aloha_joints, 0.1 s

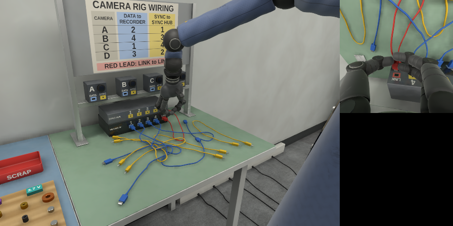R joints 103 27 -123 89 -63 -5 64, 917 -212 883, 25 -13 -96, 7 99 -12, 2, tips 0 -17 162, 15 1 159, -15 14 161. Torso joints 706. Base. Camera 63 336 1296, 78 -50 -38, -53 -85 2
[1.803, 0.472, -2.144, 1.550, -1.100, -0.079, 1.122, 0.02, 0.000, -0.017, 0.162, 0.015, 0.001, 0.159, -0.015, 0.014, 0.161, 0.706, 0.000, 0.000, 0.000]

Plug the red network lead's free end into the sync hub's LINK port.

[1.803, 0.472, -2.144, 1.550, -1.101, -0.079, 1.121, 0.00, 0.000, -0.003, 0.153, 0.015, -0.004, 0.156, -0.015, 0.003, 0.156, 0.706, 0.000, 0.000, 0.000]
